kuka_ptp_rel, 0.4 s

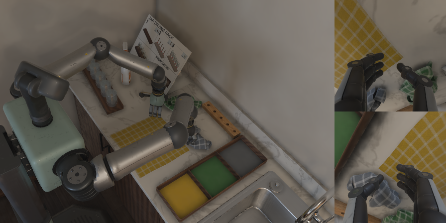R joints 102 12 -125 68 -63 22 13, 641 -122 972, 0 0 -100, -71 71 0, 29, tips 0 -24 145, 23 23 147, 0 22 146, -23 23 146. L joints 102 10 -127 67 -62 24 14, 642 120 968, -1 1 -100, 71 71 0, 29, tips 0 24 144, 23 -23 147, 0 -23 147, -23 -23 146. Torso joints 814. Base. Camera -61 -775 2320, 42 49 -76, 81 -59 8

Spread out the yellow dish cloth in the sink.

R: PTP_REL {A1 -2.87, A2 -1.12, A3 -0.83, A4 -4.12, A5 1.24, A6 1.53, A7 -1.98}
R: GRIP(29.7)
L: PTP_REL {A1 -2.92, A2 -0.55, A3 -0.93, A4 -4.13, A5 1.42, A6 1.64, A7 -2.45}
L: GRIP(29.8)
